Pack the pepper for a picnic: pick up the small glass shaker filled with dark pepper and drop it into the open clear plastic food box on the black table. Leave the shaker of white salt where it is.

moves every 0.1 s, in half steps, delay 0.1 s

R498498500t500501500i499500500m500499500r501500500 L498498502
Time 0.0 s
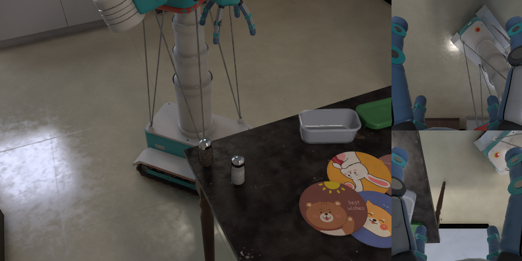C543 R512646510500600500544500590126t500427623i572500623m500572623r428500623e449613481 L570642570500600500456500410126t500573623i573500623m500427623r427500623e587597640

R497498493500502500500t500509500i491500500m500491500r509500500e489488502
R493500480498506500500t500512500i488500500m500488500r512500500e475470505
R490502468498510498500t500511499i489500499m500489499r511500499 L498496500
R485502459498512498500t500508499i490500499m500490499r510500499
R485500448496516497500t500506500i496500500m500496500r504500500
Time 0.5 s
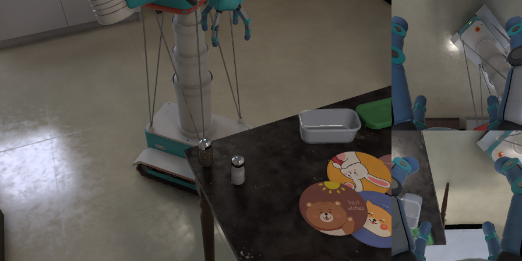C543 R511647504501600499549500587106t500440623i559500623m500559623r441500623e444608482 L570642570500600500455500410126t500573623i573500623m500427623r427500623e587598640

R484506444496518497500t500501501
R483508440497520495500t500503502i486500501m500486501r514500501
R480512433497522495500t500498500i498500500m500498500r502500500
R478514431494522497500t500502499
R479516429494524497500
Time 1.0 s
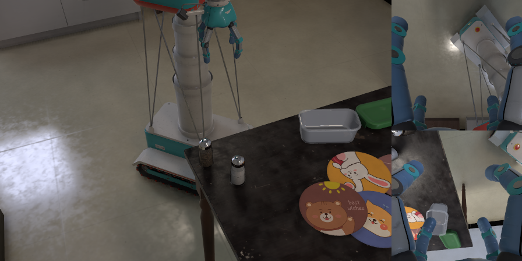C543 R506650487503600496565501576094t500444624i551500624m500551624r449500624e433597488 L570642570500600500456500410126t500573623i573500623m500427623r427500623e586597640

R479522429494524497500
R479526427495524495500
R479528427495526495500
R479530429494526497500
R482538432496524497500
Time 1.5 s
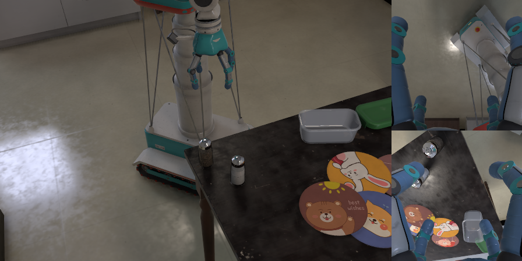C543 R501657467505599490581502559095t500446623i554500623m500554623r446500623e431585492 L570642570500600500455500410126t500573623i573500623m500427623r427500623e586597640

R485544436497522495500
R486544445495522495500
R486542453494520497500
R488542463496518497500
R489542472496516497500
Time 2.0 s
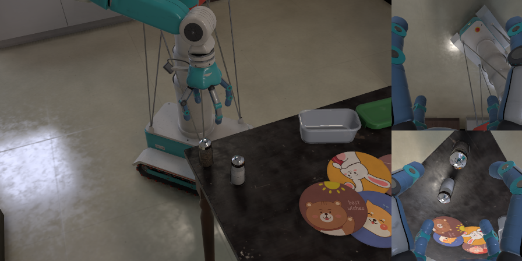C543 R497670451506599486591501542095t500446623i554500623m500554623r446500623e430597488 L570642570500600500455500410126t500573623i573500623m500427623r427500623e586597640

R492536478496514499500
R495528485496510499500
R498518491498506498500
hold
hold
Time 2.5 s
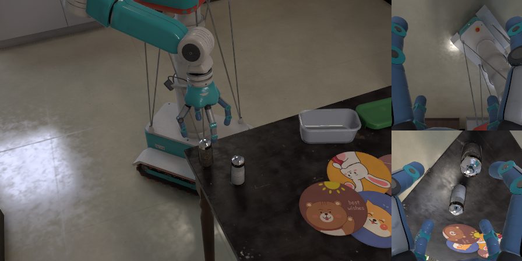C543 R495678447506599484595500532095t500446623i554500623m500554623r446500623e430605487 L570642570500600500455500410126t500573623i573500623m500427623r427500623e586597640

hold
hold
hold
R498492502
hold
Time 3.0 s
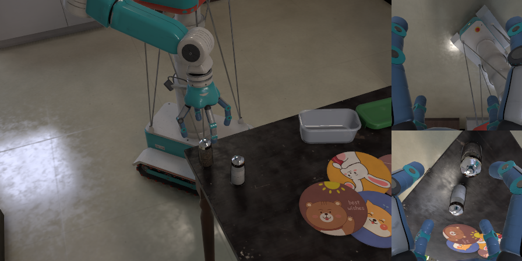C543 R495678447506599484595500532095t500446623i554500623m500554623r446500623e430605487 L570642570500600500455500410126t500573623i573500623m500427623r427500623e586597640

hold
hold
R497504506
R496512509
R494520513
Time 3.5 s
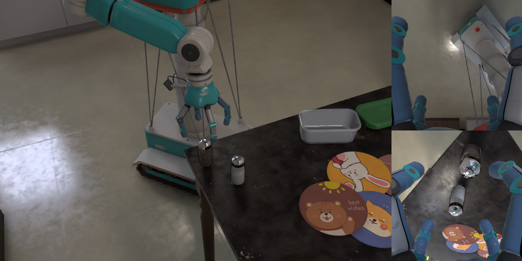C543 R495679447506599484595500532095t500446623i554500623m500554623r446500623e430605487 L570642570500600500455500410126t500573623i573500623m500427623r427500623e586597640

R495526515
R495534513
R496538511
R496542509
R497544506
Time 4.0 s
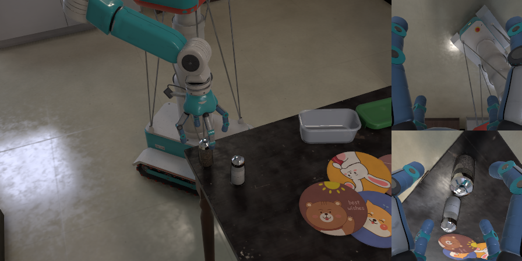C543 R494688451506599484595500532095t500446623i554500623m500554623r446500623e429608487 L570642570500600500455500410126t500573623i573500623m500427623r427500623e586597640

R500542502
R500540500
R500538500
R498532500
R498524500
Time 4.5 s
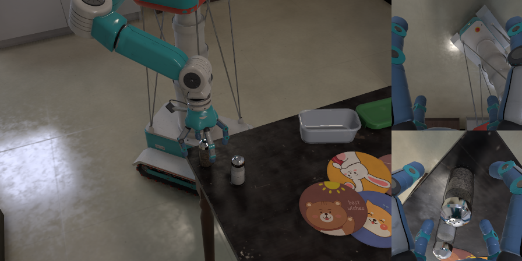C543 R494701451506599484595500532095t500446623i554500623m500554623r446500623e430618486 L570642570500600500455500410126t500573623i573500623m500427623r427500623e586597640

R496518499
R498508500
hold
hold
hold
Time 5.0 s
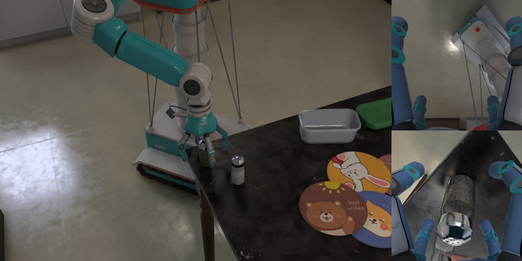C543 R494704451506599484595500532095t500446623i554500623m500554623r446500623e430622486 L570642570500600500455500410126t500573623i573500623m500427623r427500623e586597640

Rt500505500i495500500m500495500r505500500
hold
hold
Rt500502500i495500500m500495500r505500500
Ri495500500m500495500r505500500
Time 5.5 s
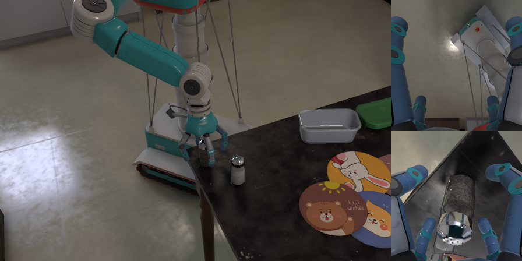C543 R494704451506599484595500532086t500450623i550500623m500550623r450500623e430622486 L570642570500600500455500410126t500573623i573500623m500427623r427500623e586597640

Rt500502500i495500500m500495500r505500500
Rt500503500i495500500m500495500r505500500
Rt500504500i495500500m500495500r505500500
Rt500505500i495500500m500495500r505500500
Rt500505500i495500500m500495500r505500500
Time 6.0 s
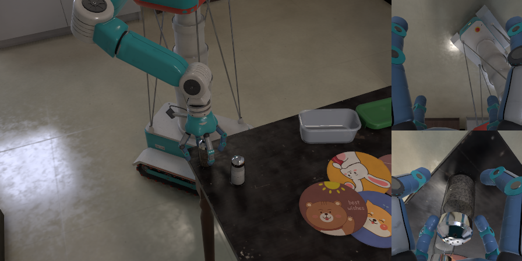C543 R494704451506599484595500532075t500454623i543500623m500543623r457500623e430622486 L570642570500600500455500410126t500573623i573500623m500427623r427500623e586597640

Rt500505500i495500500m500495500r505500500
Rt500505500i495500500m500495500r505500500
Rt500505500i495500500m500495500r505500500
Rt500505500i495500500m500495500r505500500
Rt500505500i495500500m500495500r505500500
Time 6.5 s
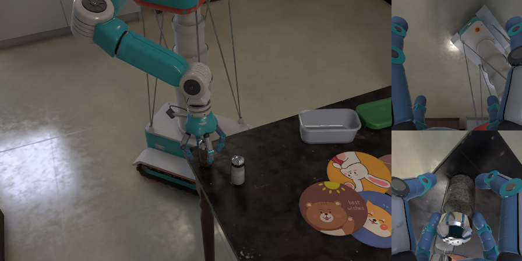C543 R494704451506599484595500532060t500462623i536500623m500536623r464500623e430622486 L570642570500600500455500410126t500573623i573500623m500427623r427500623e586597640

Rt500505500i495500500m500495500r505500500
Rt500505500i495500500m500495500r505500500
Rt500505500i495500500m500495500r505500500
Rt500505500i495500500m500495500r505500500
Rt500505500i495500500m500495500r505500500
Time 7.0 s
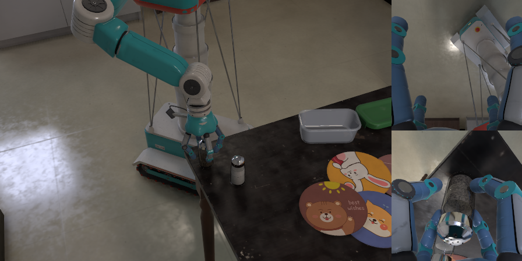C543 R494704451506599484595500532046t500470623i529500623m500529623r471500623e430622486 L570642570500600500455500410126t500573623i573500623m500427623r427500623e586597640

Rt500505500i495500500m500495500r505500500
Rt500505500i495500500m500499500r505500500
Rt500505500i499500500r506500500
Rt500505500r501500499
Rt500505500r500500499
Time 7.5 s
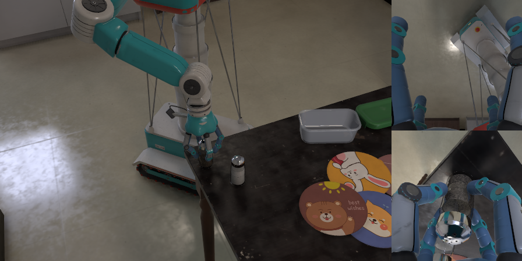C543 R494704451506599484595500532036t500477623i525500624m500526624r476500624e430622486 L570642570500600500455500410126t500573623i573500623m500427623r427500623e586597640

Rt500505498i488500496m500489496r511500496
Rt500511494i479500491m500479491r521500491
Rt500516491i473500486m500473486r527500486
Rm500475488
Rr525500487
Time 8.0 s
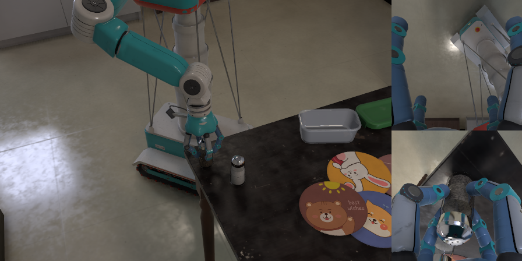C543 R494704451506599484595500532032t500479622i524500623m500524623r478500623e430622486 L570642570500600500455500410126t500573623i573500623m500427623r427500623e586597640

Rm500475488
hold
hold
R500488500
R500478502
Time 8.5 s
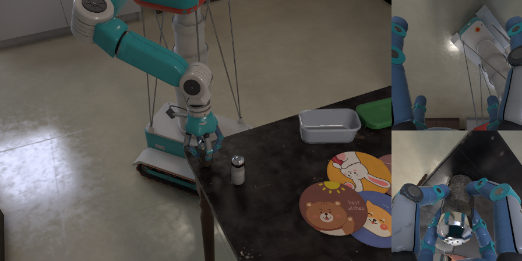C543 R494704451506599484595500532032t500479622i524500623m500524623r478500623e430622486 L570642570500600500455500410126t500573623i573500623m500427623r427500623e586597640

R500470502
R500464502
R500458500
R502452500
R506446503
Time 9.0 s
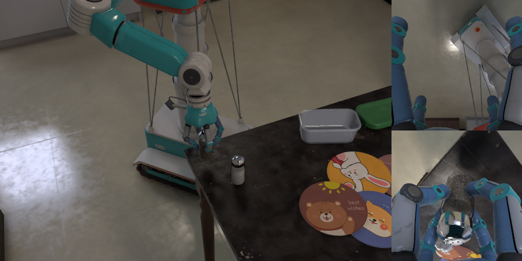C543 R494696451506599484595500532032t500479622i524500623m500524623r478500623e430616486 L570642570500600500455500410126t500573623i573500623m500427623r427500623e586597640

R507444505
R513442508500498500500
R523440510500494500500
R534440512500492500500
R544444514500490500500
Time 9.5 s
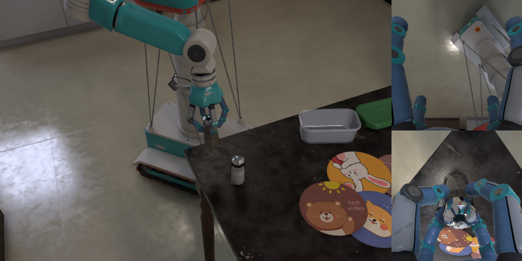C543 R499681453506598484594500535017t500485620i515500620m500516620r486500620e430607487 L570642570500600500455500410126t500573623i573500623m500427623r427500623e586597640

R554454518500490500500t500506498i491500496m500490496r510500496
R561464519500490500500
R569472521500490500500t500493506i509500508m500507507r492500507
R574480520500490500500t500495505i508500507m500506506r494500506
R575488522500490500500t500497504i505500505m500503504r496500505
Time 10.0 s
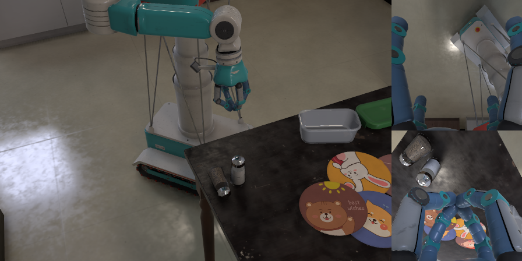C543 R515671458508598484590500544009t500488620i509500619m500510620r492500620e439615483 L570642570500600500455500410126t500573623i573500623m500427623r427500623e586597640

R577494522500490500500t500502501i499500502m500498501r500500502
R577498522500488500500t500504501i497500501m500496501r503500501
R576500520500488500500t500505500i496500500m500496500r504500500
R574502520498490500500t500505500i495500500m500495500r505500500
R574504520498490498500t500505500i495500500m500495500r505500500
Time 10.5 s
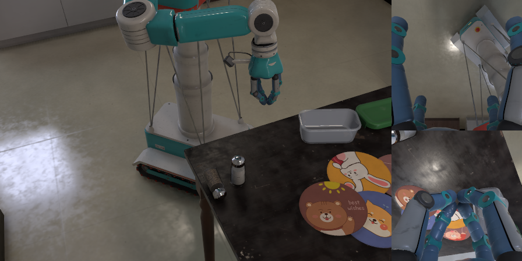C543 R537671463509599486585500553005t500491623i509500623m500509623r492500623e459625481 L570642570500600500455500410126t500573623i573500623m500427623r427500623e586597640

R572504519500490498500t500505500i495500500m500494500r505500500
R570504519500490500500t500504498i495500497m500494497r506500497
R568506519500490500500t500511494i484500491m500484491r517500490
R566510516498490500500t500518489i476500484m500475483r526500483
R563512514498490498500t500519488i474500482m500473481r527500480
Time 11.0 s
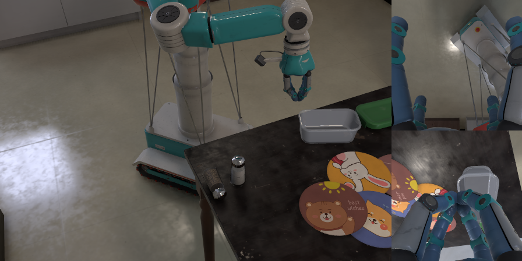C543 R557674468510599487579500561000t500493624i506500623m500507624r494500624e478630484 L570642570500600500455500410126t500573623i573500623m500427623r427500623e586597640

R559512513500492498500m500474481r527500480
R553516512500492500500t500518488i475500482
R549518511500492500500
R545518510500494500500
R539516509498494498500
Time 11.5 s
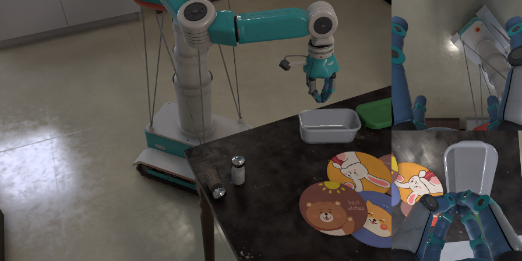C543 R572679471511599488574500567000t500494623i506500623m500506624r495500624e494632490 L570641570500600500455500410126t500573623i573500623m500427623r427500623e586597640

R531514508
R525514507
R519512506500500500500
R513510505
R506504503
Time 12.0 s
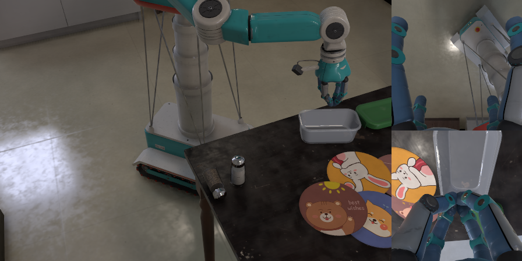C543 R580684473512599488573500569000t500494623i506500623m500506624r495500624e502632496 L570642570500600500455500410126t500573623i573500623m500427623r427500623e586597640

hold
hold
R490492498t500517489i476500483m500475482r526500481
R481488492500498500500t500502496i491500493m500491492r510500492
R472482487502496502500t500475503i524500503m500524502r477500502
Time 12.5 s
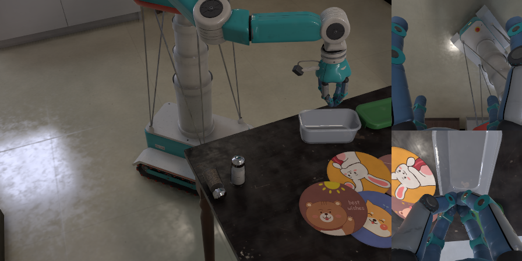C543 R579683472512598487573500569000t500494624i506500623m500506624r495500624e503633496 L570642570500600500455500410126t500573623i573500623m500427623r427500623e586597640

R464480485502496502500t500453500i543500501m500542501r457500501
R459478482502494502500t500458501i547500501m500546501r453500501
R451478477502494502500t500472497i534500498m500534498r465500498
R446478472504494503500
R441478467504492503500
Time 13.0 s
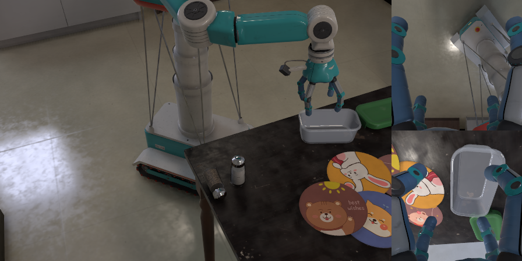C543 R568679467510599489569501572092t500446624i552500624m500552624r449500625e494631490 L570642570500600500455500410126t500573623i573500623m500427623r427500623e586597640

R437480466503492505500
R434482463503492505500
R430484463504490503500
R424484461504490503500
R422486461503490505500
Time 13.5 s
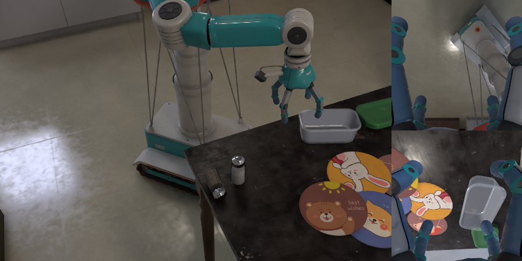C543 R551674457508599493563500578100t500444623i556500623m500557623r444500624e479628484 L570642570500600500455500410126t500573623i573500623m500427623r427500623e587597640

R422490461503490505500
R424494461503492505500
R424496460501492504500
R424498460501490504500
R426500460504490503500
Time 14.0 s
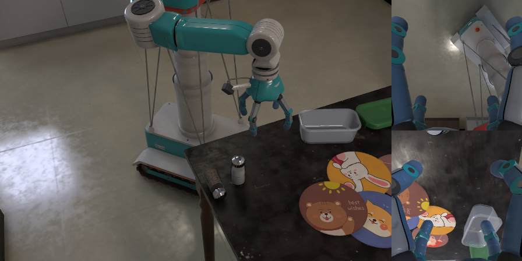C543 R529673446504600496556501583100t500444623i556500623m500557623r444500624e464624481 L570642570500600500456500410126t500573623i573500623m500427623r427500623e587597640

R430504459504492503500
R432508459503492505500
R437512464503492505500
R441514467501492504500
R449518470502494502500
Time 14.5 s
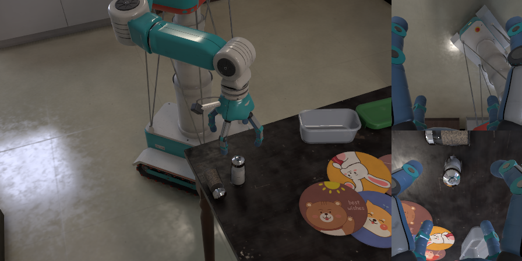C543 R511676435501600499549500587100t500444623i556500623m500557623r444500624e454621481 L570642570500600500455500410126t500573623i573500623m500427623r427500623e587597640

R454522473502496502500
R462524477
R469526482
R480522488
R487518492
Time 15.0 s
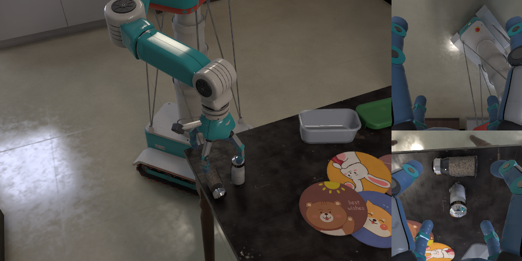C543 R501684429500600500546500589100t500444623i556500623m500557623r444500624e451623481 L570642570500600500455500410126t500573623i573500623m500427623r427500623e587597640

R494508497
R498500500
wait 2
R499502504
R499508506
R497514506
